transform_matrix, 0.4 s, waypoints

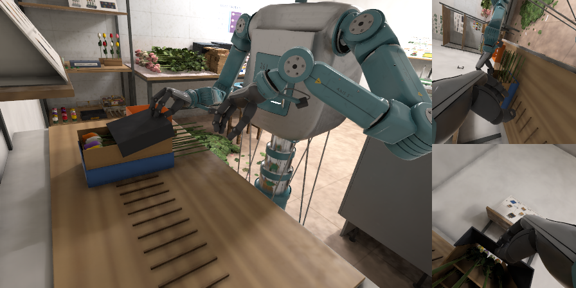R 526 -78 968, 79 23 -56, 56 7 83, 1, tips 15 36 124, 21 50 125, 5 54 124. L 434 165 992, 50 1 -87, 0 100 1, 31, tips 15 -24 124, 21 -70 125, 4 -70 125. Base. Camera 767 604 1219, -51 -74 -43, -84 54 7
right matrix: -0.235 0.559 0.795 0.526 0.969 0.075 0.234 -0.078 0.072 0.826 -0.560 0.968; gripper: 0.001; thumb: 0.015 0.036 0.124; index: 0.021 0.050 0.125; middle: 0.005 0.054 0.124
left matrix: -0.866 0.001 0.501 0.434 0.005 1.000 0.005 0.165 -0.501 0.007 -0.866 0.992; gripper: 0.031; thumb: 0.015 -0.024 0.124; index: 0.021 -0.070 0.125; middle: 0.004 -0.070 0.125
base: 0.000 0.000 0.000

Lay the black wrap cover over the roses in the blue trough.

right matrix: -0.146 0.655 0.741 0.519 0.989 0.096 0.110 -0.077 0.001 0.749 -0.662 0.937; gripper: 0.000; thumb: 0.017 0.042 0.123; index: 0.020 0.047 0.124; middle: 0.005 0.054 0.125
left matrix: -0.866 0.001 0.501 0.434 0.004 1.000 0.005 0.165 -0.501 0.007 -0.866 0.992; index: 0.021 -0.069 0.125; middle: 0.004 -0.069 0.125
